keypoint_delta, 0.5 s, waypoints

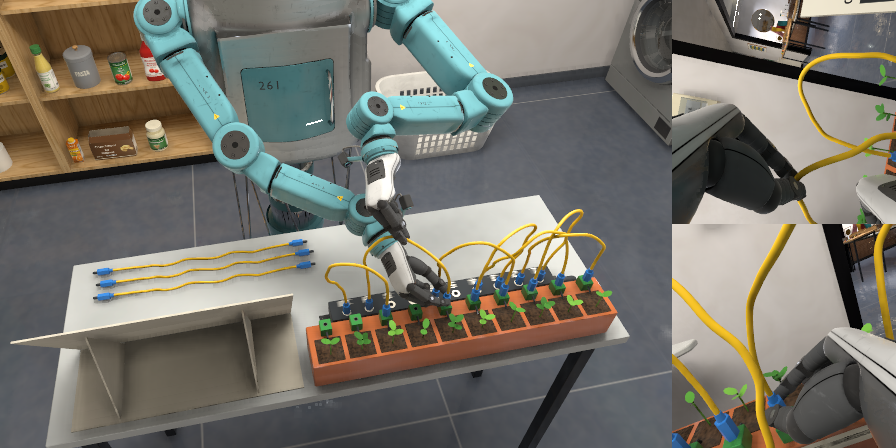R 194 874 642, 87 43 -23, -25 -2 -97, 1, tips 14 37 124, 16 60 125, 7 45 63. L 106 730 664, 49 76 -42, 28 32 91, 0, tips 16 -38 125, 17 -52 126, 6 -45 63. Base. Camera 987, -1 72 69, 100 1 0

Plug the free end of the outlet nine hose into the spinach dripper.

R500495500500499495502499504t506535482i507465480m500499500 L499500500501500501501500501t505460477i509540474m500501501 B500500500
